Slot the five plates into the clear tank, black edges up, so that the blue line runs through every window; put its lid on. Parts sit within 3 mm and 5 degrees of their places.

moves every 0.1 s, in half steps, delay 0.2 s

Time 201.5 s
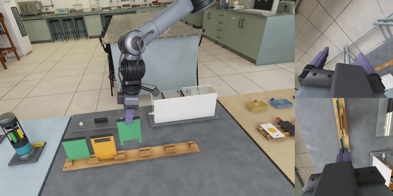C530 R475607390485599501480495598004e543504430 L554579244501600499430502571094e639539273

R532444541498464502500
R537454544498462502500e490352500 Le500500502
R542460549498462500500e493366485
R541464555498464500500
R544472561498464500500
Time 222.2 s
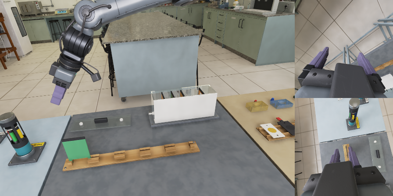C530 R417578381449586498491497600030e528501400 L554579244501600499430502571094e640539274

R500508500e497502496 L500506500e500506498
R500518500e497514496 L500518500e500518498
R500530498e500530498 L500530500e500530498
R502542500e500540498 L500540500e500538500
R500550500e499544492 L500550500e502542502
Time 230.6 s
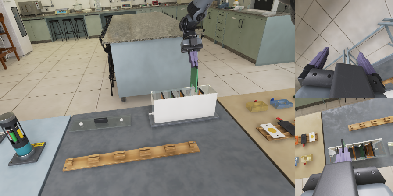C530 R554587459503581441400497492004e585473451 L554619244501600499430502571094e640579273

R500510508
R500510508
R498512502502500500500
R499514496508500500500
R500520490513500502500
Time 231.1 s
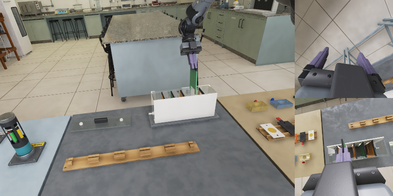C530 R554590460504581442400498491004e584476452 L554619244501600499430502571094e640579273

R502528487513500502500
R502542491508500500500
R503556495504500501500
R504570497
R502580498
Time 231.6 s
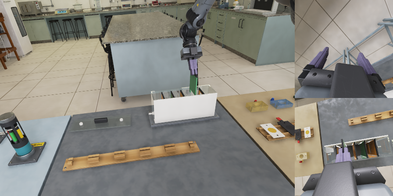C530 R554599457502586449400497491004e581478452 L554619244501600499430502571094e640579273

R502580498
R500574498
R500556500
R500540500
R502524500
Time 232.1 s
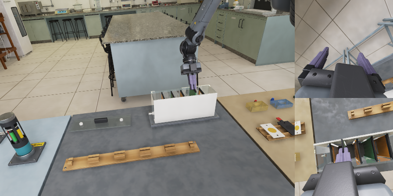C530 R554620457502586449400497491004e576494457 L554619244501600499430502571094e640579273

R502514500500500500520
hold
hold
R502504498
hold
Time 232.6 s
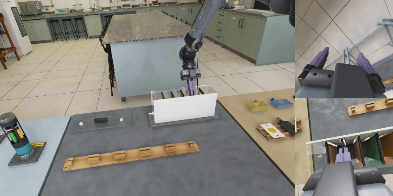C530 R554624457502586449400497491004e575497457 L554619244501600499430502571094e640579273

hold
hold
hold
R500482500
R498464500
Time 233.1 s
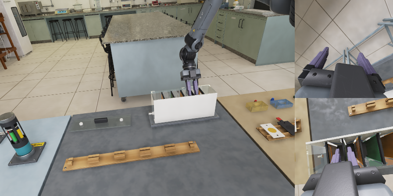C530 R554625457502586449400497491024e575497457 L554619244501600499430502571094e640579273

R493448503
R482440501502498500520
R453450497506492501500
R424466494513486502500
R415478492519480503500
